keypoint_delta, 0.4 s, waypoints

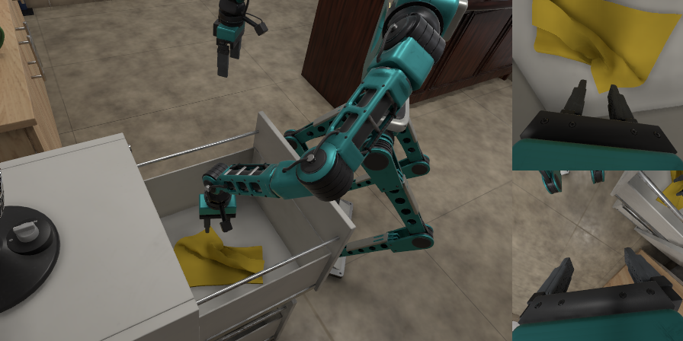R -13 576 921, 0 100 0, -28 0 -96, 94. L -14 874 559, 1 100 -1, -99 1 -12, 41. Camera 1326, 8 74 66, 99 -11 0

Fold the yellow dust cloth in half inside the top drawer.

R500500500 L482509516503500484493501519
